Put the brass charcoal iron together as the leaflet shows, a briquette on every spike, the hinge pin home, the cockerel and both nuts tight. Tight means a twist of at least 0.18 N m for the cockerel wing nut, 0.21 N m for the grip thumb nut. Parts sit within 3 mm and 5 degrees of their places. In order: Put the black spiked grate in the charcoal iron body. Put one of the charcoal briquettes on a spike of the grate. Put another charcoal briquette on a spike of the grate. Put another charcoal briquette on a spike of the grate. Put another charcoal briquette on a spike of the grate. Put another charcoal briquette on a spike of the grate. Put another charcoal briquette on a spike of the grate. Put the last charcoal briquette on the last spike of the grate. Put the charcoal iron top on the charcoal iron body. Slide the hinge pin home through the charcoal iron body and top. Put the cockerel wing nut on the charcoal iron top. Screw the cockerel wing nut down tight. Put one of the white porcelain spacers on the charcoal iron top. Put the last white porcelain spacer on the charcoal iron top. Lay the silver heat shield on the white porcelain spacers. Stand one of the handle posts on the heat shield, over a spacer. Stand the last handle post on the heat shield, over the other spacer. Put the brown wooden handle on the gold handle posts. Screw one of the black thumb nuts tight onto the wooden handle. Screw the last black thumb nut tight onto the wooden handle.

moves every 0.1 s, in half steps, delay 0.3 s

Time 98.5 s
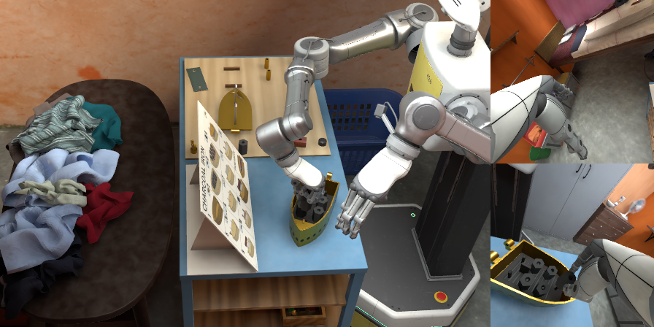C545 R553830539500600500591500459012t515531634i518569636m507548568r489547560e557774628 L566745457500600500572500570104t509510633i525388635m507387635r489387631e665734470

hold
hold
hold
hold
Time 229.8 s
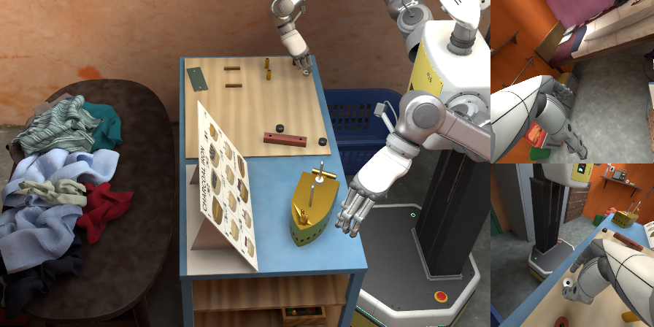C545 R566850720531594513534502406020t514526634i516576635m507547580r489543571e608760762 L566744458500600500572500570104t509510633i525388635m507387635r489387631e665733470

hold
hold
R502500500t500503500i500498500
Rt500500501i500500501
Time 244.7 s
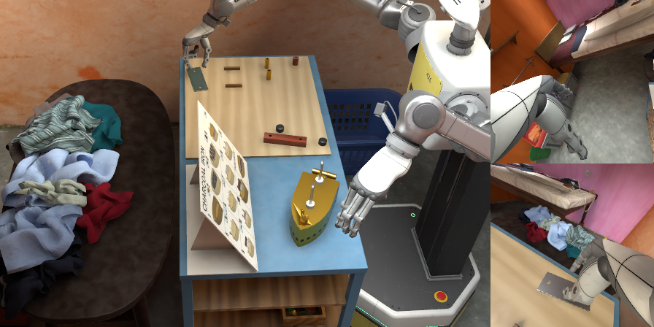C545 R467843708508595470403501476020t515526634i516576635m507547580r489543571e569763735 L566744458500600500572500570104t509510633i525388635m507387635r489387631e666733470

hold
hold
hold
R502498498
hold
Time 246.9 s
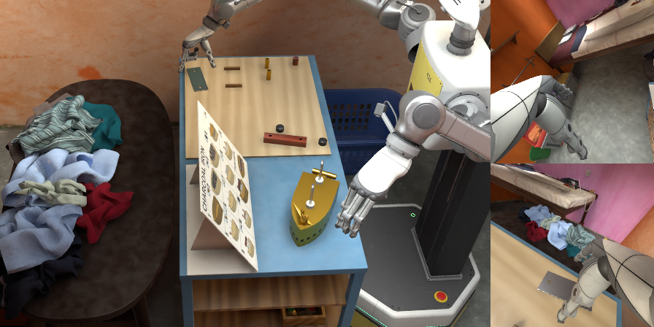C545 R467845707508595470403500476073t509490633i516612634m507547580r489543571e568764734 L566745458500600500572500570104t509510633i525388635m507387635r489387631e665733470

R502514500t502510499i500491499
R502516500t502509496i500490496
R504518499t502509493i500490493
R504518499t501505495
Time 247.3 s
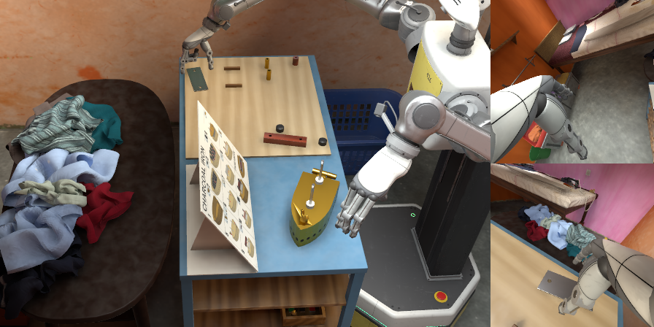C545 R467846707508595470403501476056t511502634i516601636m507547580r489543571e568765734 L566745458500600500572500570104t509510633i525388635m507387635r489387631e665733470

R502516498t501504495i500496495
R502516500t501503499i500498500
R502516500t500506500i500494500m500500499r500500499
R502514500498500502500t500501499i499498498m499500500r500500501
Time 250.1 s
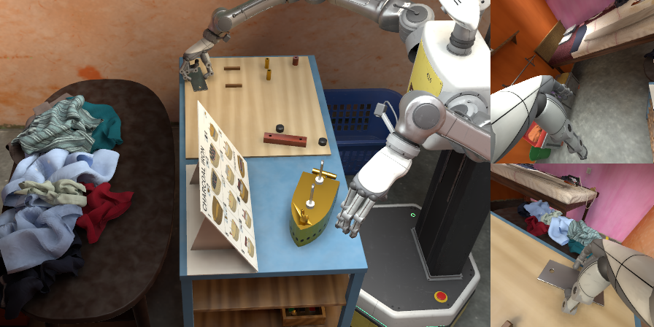C545 R467858707507595469403500476027t515520623i517580623m507547577r489543568e567774733 L566745458500600500572500570104t509510633i525388635m507387635r489387631e665733470

R502460498t500508498i501491497m500500498r500500498e499470496
R502450498t500510498i501490497e502474502
R507444497500498500500t500511498i501489497m500500498e505472505 Le491508494
R513426484500490500500t501511498r500501499
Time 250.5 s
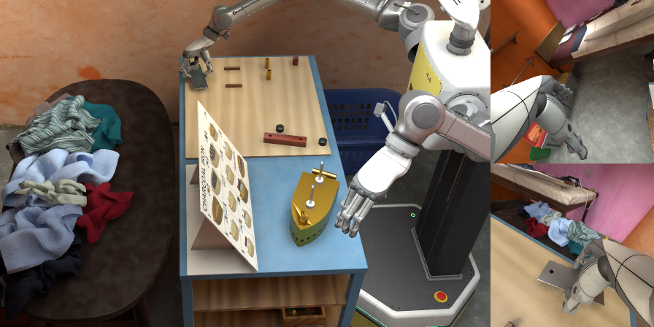C545 R467854707507595469403500476027t515520622i517579624m507547575r489544566e567771734 L566744458500600500572500570104t509510633i525388635m507387635r489387631e665733470

R523408464500482498500t501512497i502488496m500500498r500501498
R536392442500472500500t501513497i502487496
R548388422500464500500t501514497i502486495e515446505
R557400407500456500500t501515497i502485495m500500499r500500499e511454498
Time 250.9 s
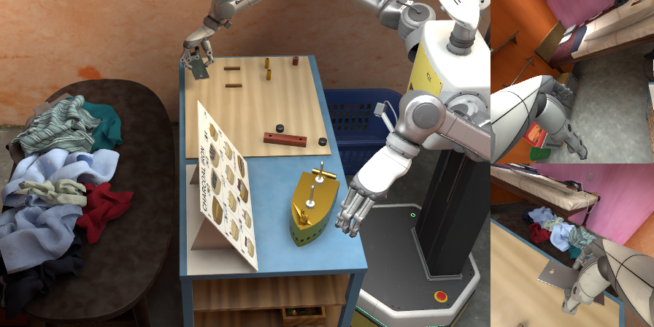C545 R468841705508595470404500472027t515520622i517579624m507547573r489545565e569764735 L566744458500600500572500570104t509510633i525388635m507387635r489387631e665733470

R560418400500452498500t501516497e500468490
R563446398500450498500t501516496i503484494m500501498r500500499e489484484
R563468398500448498500t501517496i503483494r500501499e482494478
R565486397498448498500t501518496i503482494r500501499e476506475
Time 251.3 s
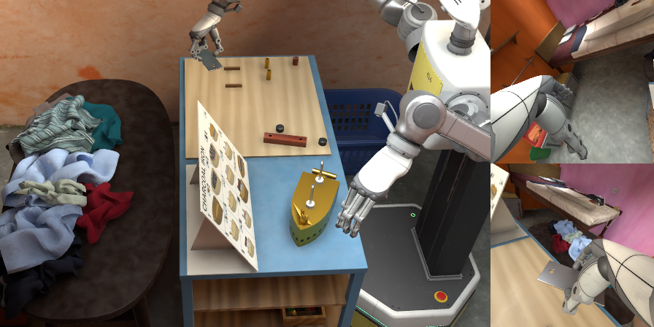C545 R479820688515595474415499448027t515520622i517579624m507547571r489545563e573752737 L567744458500600500572500570104t509510633i525388635m507387635r489387631e665733470

R563494396498450498500t501519495m500500499r500501499e472506468
R565498397498450498500t501519495i502481493r500500499e468508463
R565498395500450500500t501519495m500500499r500500499e463510458
R565498395500450500500t501519495i503481493m500500499e461512452
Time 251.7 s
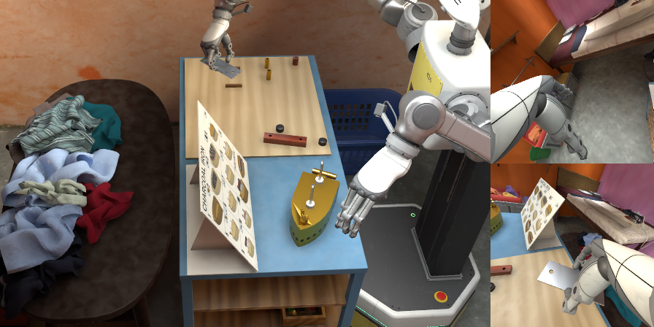C545 R492815667524595482439500421028t515520623i517579624m507548570r489546562e571749735 L566745458500600500572500570104t509510633i525388635m507387635r489387631e665734470

R565498395498450498500t501519495r500500499e460514445
R565498397498450498500t501519495e457510437
R565500399500450500500t501519495e457510430
R563498398500452500500t501519495e458512424
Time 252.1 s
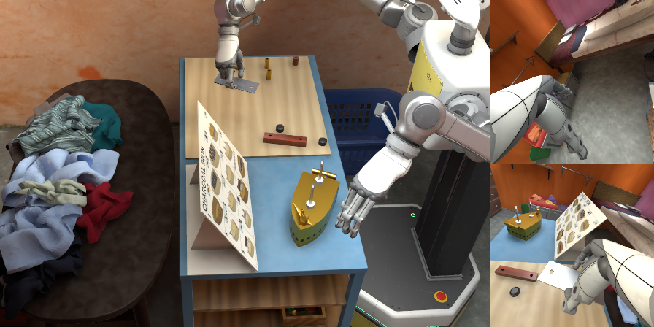C545 R505815646529595492470501405028t515520623i517579624m507548568r489546561e565750727 L566745457500600500572500570104t509510633i525388635m507387635r489387631e665734470

R565498397498452498500t501519495e461512419
R565498397498452498500t501519495
R565498399500452500500t501519495
R566498401500452500500t501519495e467514396
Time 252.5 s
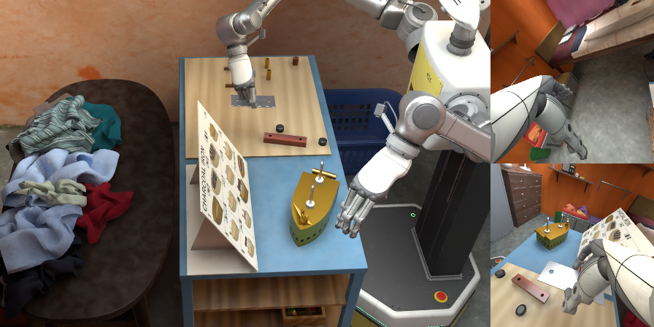C545 R518815624530595503506501400028t515520623i517579624m507548568r489546560e557752714 L566745457500600500572500570104t509510633i525388635m507387635r489387631e665734470

R567498399500452500500t501519495e475510389
R567498399500452500500t501519495e480512382
R567498399498452500500t501519495e487514377
R566498401498452500500t501519495e496514373
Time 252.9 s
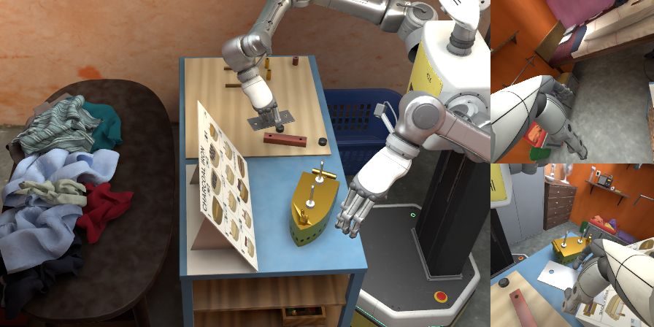C545 R531815603528595513540501408028t515520623i517579624m507548568r489546560e550754694 L566745457500600500572500570104t509510633i525388635m507387635r489387631e665734470

R566498401500452500500t502519495e505518362
R566496401500452500500t502519495e516516356
R566498403500454500500t502519495e528512357
R560498414500458502500t502519495
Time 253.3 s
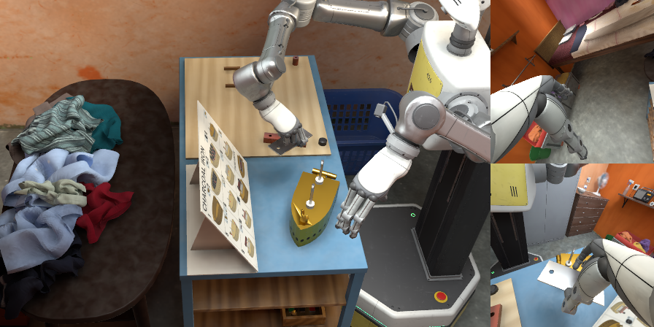C545 R545815582522595522570501428028t515520623i517579624m507548568r489546560e547756669 L566745457500600500572500570104t509510633i525388635m507387635r489387631e665734470

R551498428500464502500t502519495
R536498452500476500500t502519495
R524498472500486500500t502519495
R512500490t502519495
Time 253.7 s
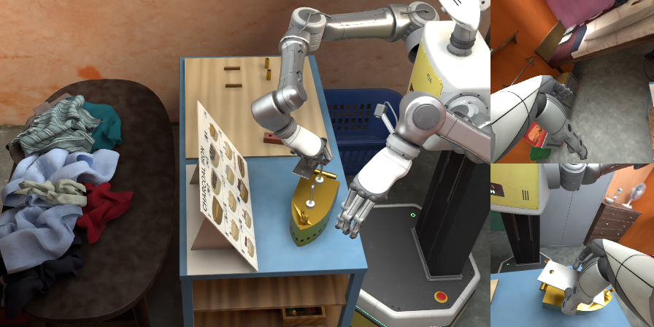C545 R557815562513595528589501454028t515520623i517579624m507548568r489546560e552758641 L566745457500600500572500570104t509510633i525388635m507387635r489387631e665734470

Rt502519496
Rt502519496
R502496502t502519495
R502498502t502519495
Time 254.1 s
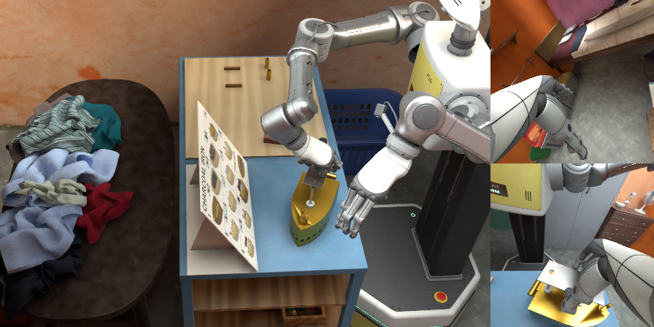C545 R561815556511595530593501463028t515520623i517579624m507548568r489546560e557760630 L566745457500600500572500570104t509510633i525388635m507387635r489387631e665734470

R502502502500498498500t502519495
R503506505503498496500t502519495
R503506505t502519495
R503504505t502519495
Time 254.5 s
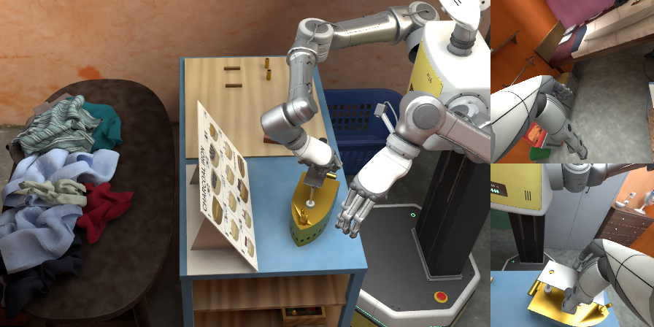C545 R561815556511595529593501463027t515520623i517579624m507548568r489546560e556760630 L566745457500600500572500570104t509510633i525388635m507387635r489387631e665734470

R501504504t502519495
R502506502t502519495
R502506502t502519495
R504506503t502519495
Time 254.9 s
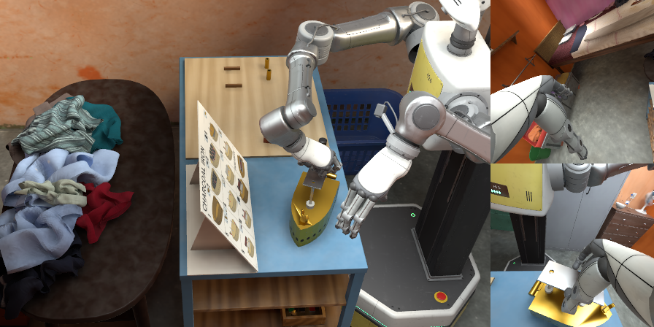C545 R561816557512594531593500463027t515520623i517579624m507548568r489546560e557761629 L566745457500600500572500570104t509510633i525388635m507387635r489387631e665734470

R504504503t502519495
Rt502519495
Rt502519495
Rt502519495
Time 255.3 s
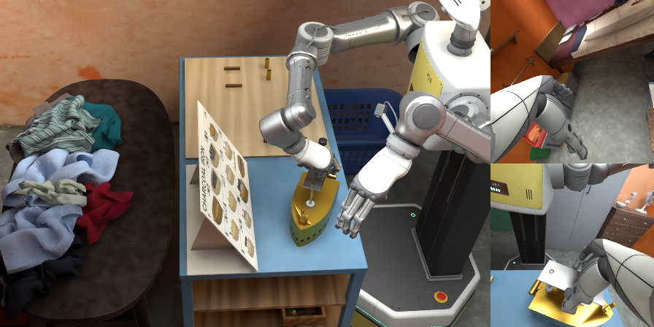C545 R561818557512594531593500463027t515520623i517579624m507548568r489546560e557762629 L566745457500600500572500570104t509510633i525388635m507387635r489387631e665734470

R502498502t502519495
Rt502519495
Rt502519495
R504504503t502519495
R504512503t502519495e504504491
R502522502t502519495
R502530502t502519495
R502540502t502519495
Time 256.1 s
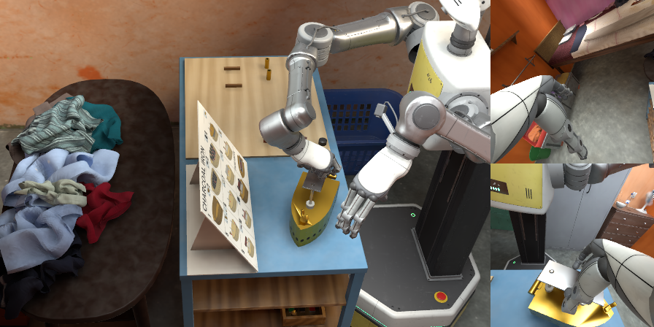C545 R561819557512594531593500463027t515520623i517579624m507548568r489546560e557763629 L566745457500600500572500570104t509510633i525388635m507387635r489387631e665734470

R501544504t502519495
R501540504498500502500t502519495
R503532505495500503500t502519495e498516502
R503526505487500506500t502519495e488508518
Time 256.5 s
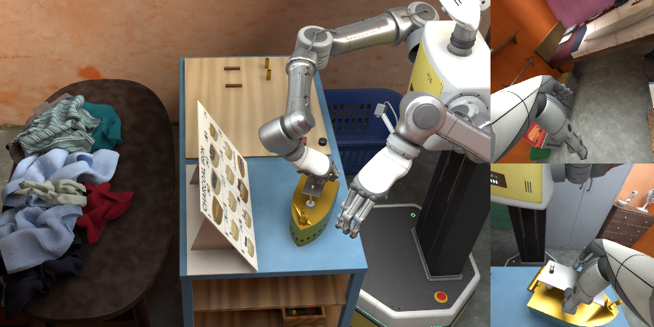C545 R561826557512594531593500463027t515520623i517579624m507548568r489546560e557766628 L566745457500600500572500570104t509510633i525388635m507387635r489387631e665734470

R503522505480500508500t502519495
R503518507480500508500t502519495
R503512507485500505500t502519495
Rt502519495
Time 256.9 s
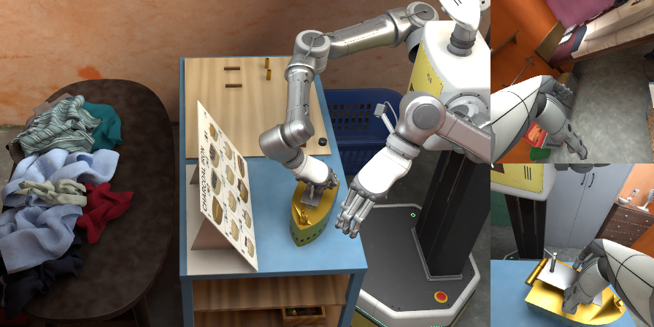C545 R561833557511596527593500463027t515520623i517579624m507548568r489546560e555770631 L566745457500600500572500570104t509510633i525388635m507387635r489387631e665734470

Rt502519495
Rt502519495
Rt502519495
R504498503t502519495
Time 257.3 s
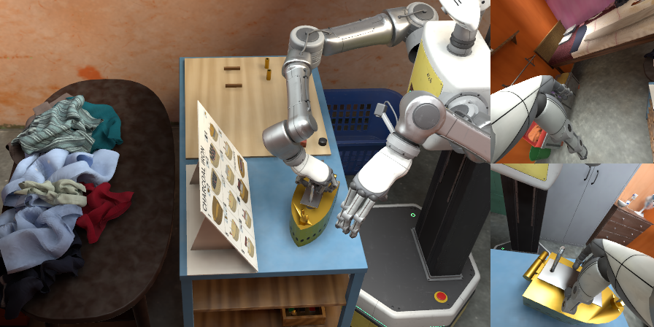C545 R561837557507598517593500463027t515520623i517579624m507548568r489546560e553771637 L566745457500600500572500570104t509510633i525388635m507387635r489387631e665734470

Rt502518495i503482493
Rt501509498i501491497
R502498502t500501500i499500500
Rt500499500i500501500
Ri500501500
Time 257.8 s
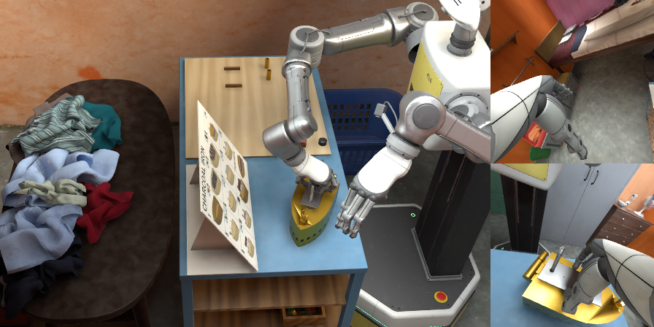C545 R561837557507598517593500463027t515520623i517579624m507548568r489546560e553771637 L566745457500600500572500570104t509510633i525388635m507387635r489387631e665734470

Rt500498500i500501500
Rt499496503i499505502m500499504r500498504
Rt498494505i499508505m500498507r500497507
Rt497488509i500508507m500498508r500497507
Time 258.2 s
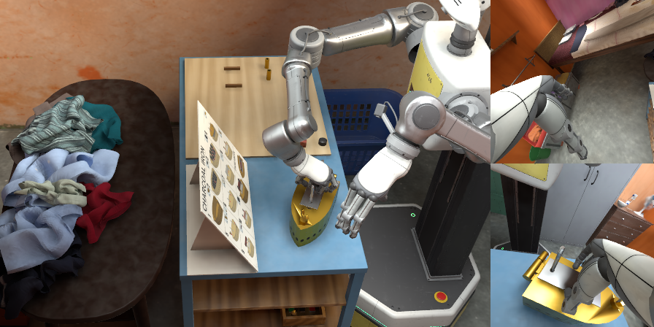C545 R561837557507598517593500463029t515519623i517580624m507548568r489546560e553771637 L566745457500600500572500570104t509510633i525388635m507387635r489387631e665734470

Rt498491507i500508507m500500507r500499506
Rt499496502i500504504
Rt500499500m500501503r500501503
Rt500501500
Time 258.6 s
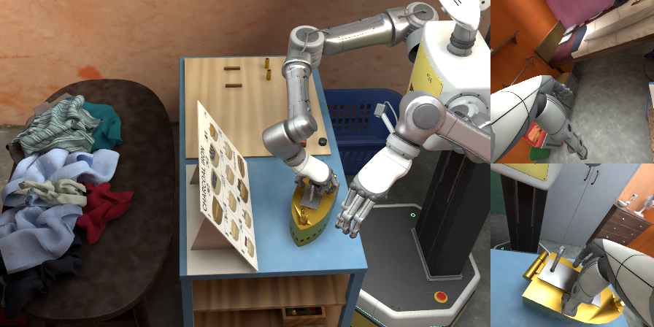C545 R561837557507598517593500463042t512509631i516590631m507546576r489543568e553771637 L566745457500600500572500570104t509510633i525388635m507387635r489387631e665734470

Rt500501500
hold
R502492502
R502484502
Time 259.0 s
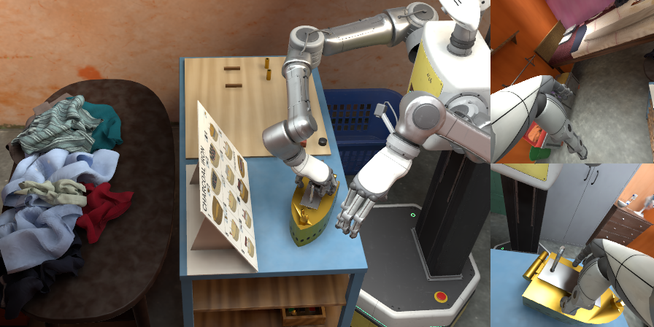C545 R561837557507598517593500463046t512508632i516592633m507547580r489544571e553771637 L566745457500600500572500570104t509510633i525388635m507387635r489387631e665734470

R502466502
R502448502e502472498
R502430502e503458496
R502420502e505454497
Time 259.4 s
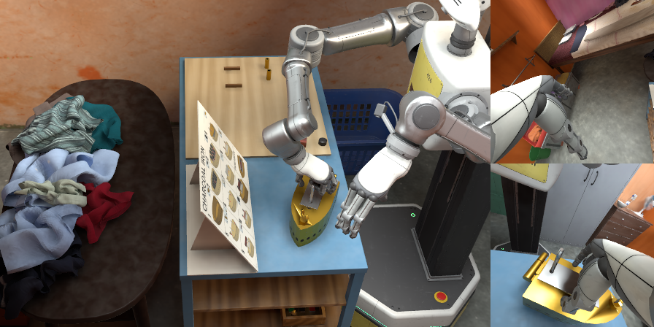C545 R561835557507598517593500463045t512509632i516592633m507547580r489544571e553771637 L566745457500600500572500570104t509510633i525388635m507387635r489387631e665734470

R504424503
R504436503
R500452508
R497460518500502500500
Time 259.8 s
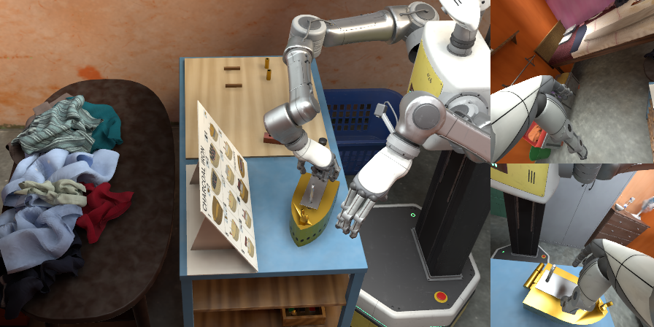C545 R561820557506598517593500463045t512509632i516592633m507547580r489544571e553763638 L566745457500600500572500570104t509510633i525388635m507387635r489387631e665734470

R495474538500506500500e491480537
R492488560500510498500
R486496581500512498500
R483500599502514498500e481494598
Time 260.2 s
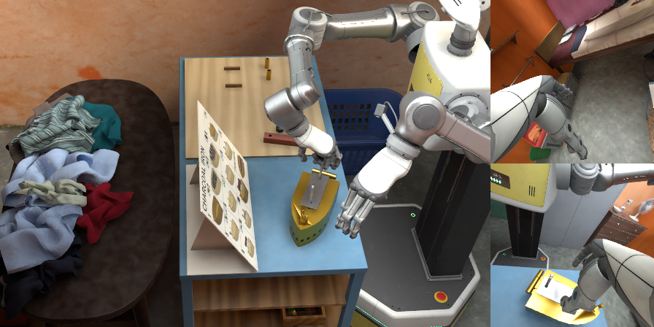C545 R560811559506598517593500462045t512509632i516592633m507547580r489544571e552757640 L566745457500600500572500570104t509510633i525388635m507387635r489387631e665734470

R481498606502516498500
R480498610502516498500
R480498610502516498500e499496610
R480498610502516498500e506494607
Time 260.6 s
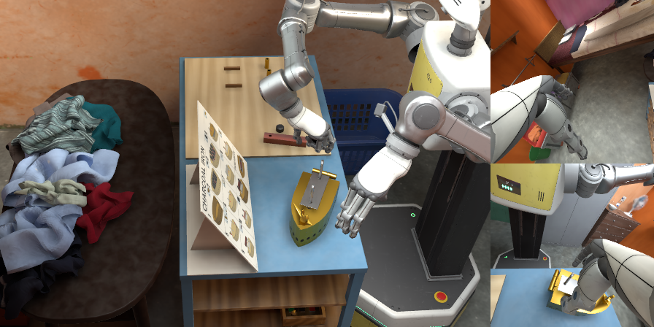C545 R557810577508598517589500454045t512509632i516592633m507547580r489544571e548754658 L566745457500600500572500570104t509510633i525388635m507387635r489387631e665734470

R480498610502516498500e512498606
R480500610502516498500e518498603
R480500610502516498500e524498598
R480498610502516498500e528500595
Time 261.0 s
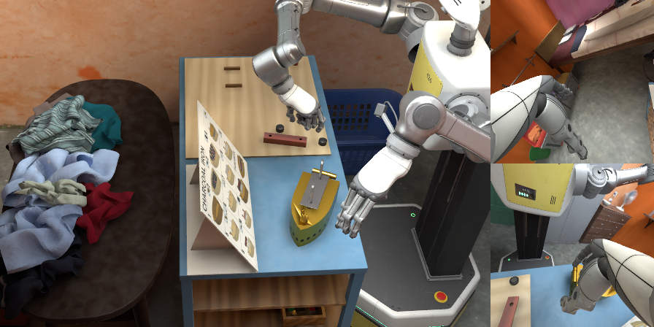C545 R553810599511598516583500444045t512509632i516592633m507547580r489544571e548753682 L566745457500600500572500570104t509510633i525388635m507387635r489387631e665734470

R480498610503518496500e533502592
R480498610502516498500e538498587
R480498610502516498500e541498581
R480498610502516498500e544496576
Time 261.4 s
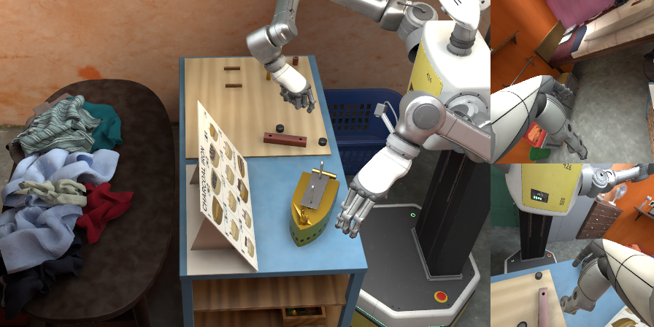C545 R548810622514598515575500434045t512509632i516592633m507547580r489544571e553752705 L566745457500600500572500570104t509510633i525388635m507387635r489387631e665734470

R480500610502516498500
R480500610502516498500
R480498610504516499500
R480498610504516499500e548496554
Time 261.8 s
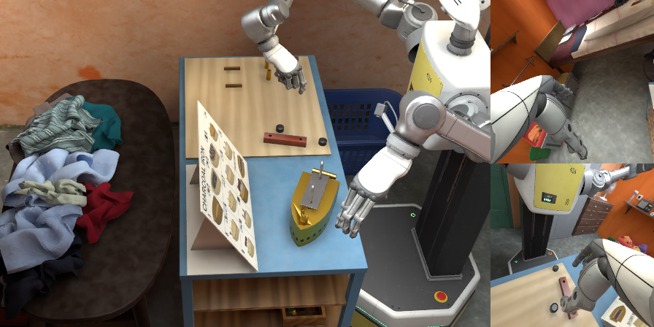C545 R544810645516598514566500425045t512509632i516592633m507547580r489544571e562751723 L566745457500600500572500570104t509510633i525388635m507387635r489387631e665734470

R478500610502516498500e546496548
R479500608502516498500e543498541
R479508610502516500500e541504539
R480520610504516501500e536508534
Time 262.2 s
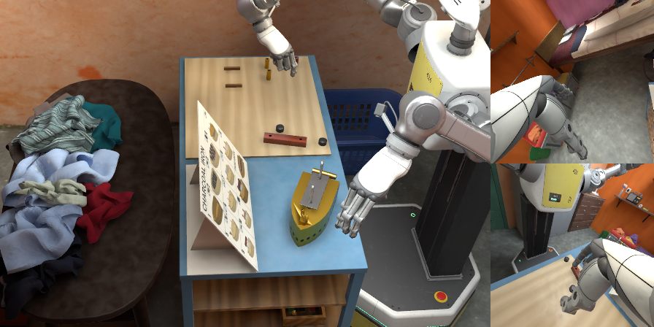C545 R540810667519597513557500418045t512509632i516592633m507547580r489544571e573752737 L566745457500600500572500570104t509510633i525388635m507387635r489387631e665734470

R480538610504516499500e529516528
R481556606502516498500e522524523
R484572595502514500500e511530516
R486582581502510500500e504530509
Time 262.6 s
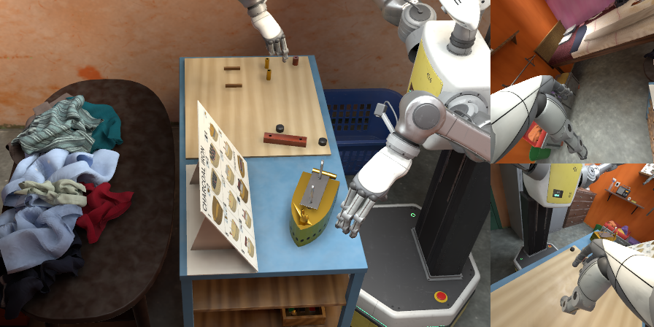C545 R535813690521597512547501412045t512509632i516592633m507547580r489544571e583752746 L566744457500600500572500570104t509510633i525388635m507387635r489387631e665734470

R491578557502508500500e495532503
R493568535
R497548518
R501530506
